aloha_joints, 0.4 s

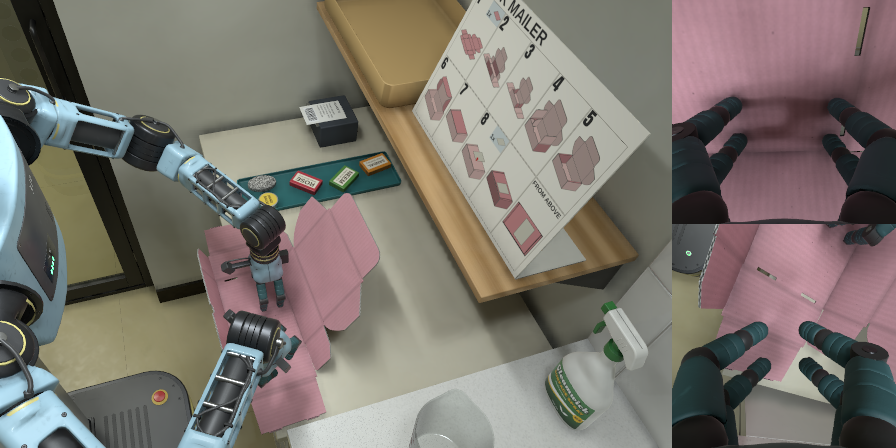R joints 57 61 -77 119 68 -66 26, 429 -169 914, 17 26 -95, 83 48 28, 25, tips 19 -21 131, 19 20 131, -19 22 131, -19 -20 131. L joints 51 16 -74 77 53 -84 -33, 466 44 817, 0 0 -100, 1 100 0, 71, tips 18 44 131, 19 -43 131, -19 -43 131, -19 45 131. Torso joints 760. Base. Camera 340 -638 1906, 24 58 -78, 95 -31 6
[0.883, 0.283, -1.291, 1.345, 0.920, -1.474, -0.584, 0.63, 0.018, 0.044, 0.131, 0.019, -0.043, 0.131, -0.019, -0.043, 0.131, -0.019, 0.045, 0.131, 0.994, 1.066, -1.340, 2.073, 1.191, -1.143, 0.452, 0.22, 0.019, -0.021, 0.131, 0.019, 0.020, 0.131, -0.019, 0.022, 0.131, -0.019, -0.020, 0.131, 0.760, 0.000, 0.000, 0.000]

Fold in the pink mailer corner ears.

[0.873, 0.280, -1.298, 1.327, 0.914, -1.454, -0.590, 0.64, 0.018, 0.044, 0.132, 0.019, -0.044, 0.131, -0.019, -0.044, 0.131, -0.019, 0.044, 0.131, 0.870, 1.162, -1.250, 1.882, 1.395, -0.875, 0.640, 0.24, 0.019, -0.022, 0.131, 0.019, 0.022, 0.131, -0.019, 0.022, 0.131, -0.019, -0.022, 0.131, 0.759, 0.000, 0.000, 0.000]
